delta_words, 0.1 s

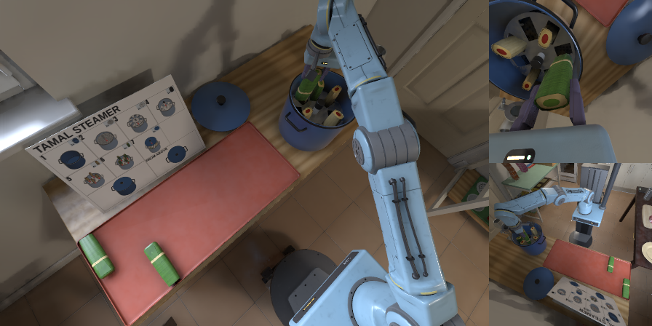R 235 542 512, -3 100 -3, -100 -2 9, 42. Base. Camera 1655, 8 93 37, 100 -8 0

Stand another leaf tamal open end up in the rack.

R down 21 away 3 tipnear 1 cw 2 close 10 B500500500
